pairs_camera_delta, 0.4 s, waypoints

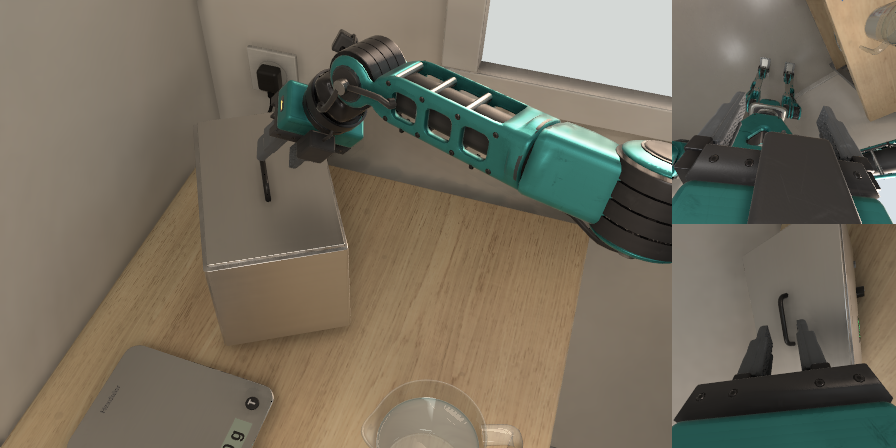R -68 -91 902, -48 29 82, 87 18 45, 33. L 363 186 381, 3 65 76, -42 -68 61, 94. Camera 866, -3 -65 -76

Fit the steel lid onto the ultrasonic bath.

R: position x=+19 y=-15 z=-38 rotation rx=+0.0 ry=-0.2 rz=+0.1 grip=+33 | L: position x=+0 y=+0 z=+0
